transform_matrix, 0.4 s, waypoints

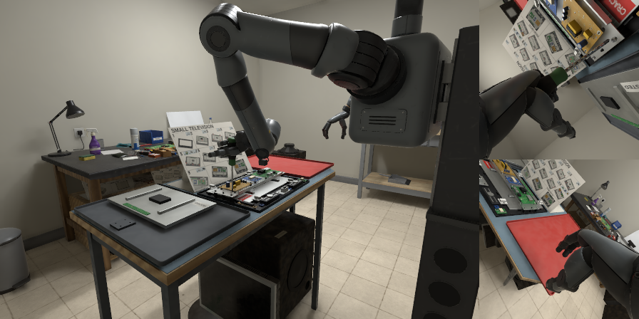R 447 -535 184, 0 1 -100, 86 51 0, 63, tips 16 7 123, 27 86 125, 6 86 125, -16 86 121. L 561 218 187, 63 74 -24, -70 67 23, 28, tips 16 6 124, 24 -38 69, 6 -39 65, -13 -38 59. Base. Camera -131 809 370, 67 -71 -22, -73 -69 -1
right matrix: -0.514 0.858 0.000 0.447 0.858 0.514 0.005 -0.535 0.005 0.002 -1.000 0.184; gripper: 0.063; thumb: 0.016 0.007 0.123; index: 0.027 0.086 0.125; middle: 0.006 0.086 0.125; ring: -0.016 0.086 0.121
left matrix: -0.326 -0.703 0.631 0.561 -0.025 0.674 0.738 0.218 -0.945 0.225 -0.238 0.187; gripper: 0.028; thumb: 0.016 0.006 0.124; index: 0.024 -0.038 0.069; middle: 0.006 -0.039 0.065; ring: -0.013 -0.038 0.059
base: 0.000 0.000 0.000

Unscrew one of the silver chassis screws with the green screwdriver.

right matrix: -0.518 0.856 0.008 0.446 0.856 0.518 -0.001 -0.535 -0.005 0.007 -1.000 0.184; gripper: 0.062; thumb: 0.017 0.008 0.123; index: 0.027 0.085 0.125; middle: 0.006 0.087 0.125
left matrix: -0.326 -0.598 0.732 0.567 0.025 0.769 0.639 0.213 -0.945 0.226 -0.236 0.187; gripper: 0.030; thumb: 0.017 0.006 0.124; index: 0.024 -0.039 0.068; middle: 0.006 -0.040 0.060
